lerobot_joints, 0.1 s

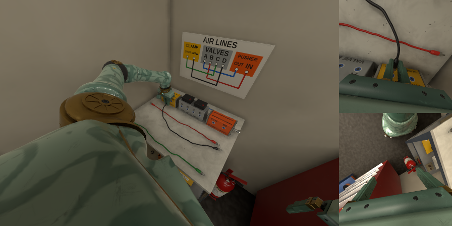R joints 104 36 -108 118 -115 91 -127, 389 -134 185, 0 0 -100, 0 100 0, 110. L joints 65 79 -86 70 110 -68 30, 402 622 56, 11 4 -99, -33 94 0, 12. Torso joints 406. Base. Head 59 45. Camera 87 70 586, 37 61 -70, 85 -52 0
{"right_j1.pos": 104.0, "right_j2.pos": 36.4, "right_j3.pos": -107.7, "right_j4.pos": 117.8, "right_j5.pos": -115.1, "right_j6.pos": 90.5, "right_j7.pos": -126.8, "right_grip.pos": 100, "left_j1.pos": 65.0, "left_j2.pos": 78.7, "left_j3.pos": -86.1, "left_j4.pos": 70.4, "left_j5.pos": 110.2, "left_j6.pos": -68.3, "left_j7.pos": 29.8, "left_grip.pos": 11, "t1.pos": 405.8, "forward.pos": 0.0, "left.pos": 0.0, "turn_left.pos": 0.0, "pan.pos": 58.7, "tilt.pos": 44.7}

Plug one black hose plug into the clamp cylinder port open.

{"right_j1.pos": 104.0, "right_j2.pos": 36.3, "right_j3.pos": -107.7, "right_j4.pos": 117.8, "right_j5.pos": -115.1, "right_j6.pos": 90.5, "right_j7.pos": -126.8, "right_grip.pos": 100, "left_j1.pos": 65.1, "left_j2.pos": 78.4, "left_j3.pos": -85.9, "left_j4.pos": 69.9, "left_j5.pos": 110.4, "left_j6.pos": -68.4, "left_j7.pos": 29.3, "left_grip.pos": 0, "t1.pos": 405.8, "forward.pos": 0.0, "left.pos": 0.0, "turn_left.pos": 0.0, "pan.pos": 58.6, "tilt.pos": 44.7}
